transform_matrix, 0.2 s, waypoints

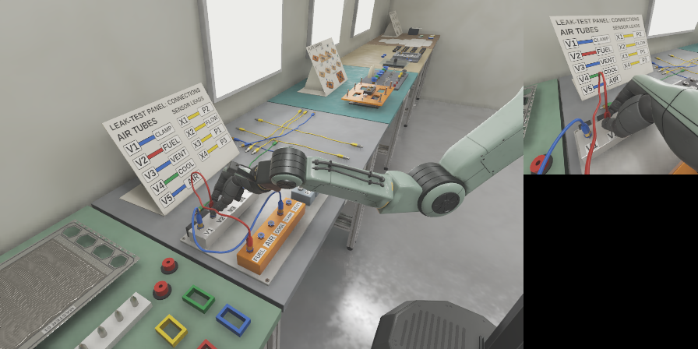R 756 380 929, 43 42 -80, 72 -69 2, 0, tips 21 44 149, 22 69 150, 8 54 76, -14 52 67. Base. Camera 330 808 1410, 45 -70 -55, -85 -53 -2
matrix: 0.543 0.721 0.430 0.756 0.586 -0.693 0.421 0.380 0.601 0.024 -0.799 0.929; gripper: 0.000; thumb: 0.021 0.044 0.149; index: 0.022 0.069 0.150; middle: 0.008 0.054 0.076; ring: -0.014 0.052 0.067
base: 0.000 0.000 0.000

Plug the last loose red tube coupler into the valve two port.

thumb: 0.025 0.070 0.138; index: 0.026 0.042 0.138
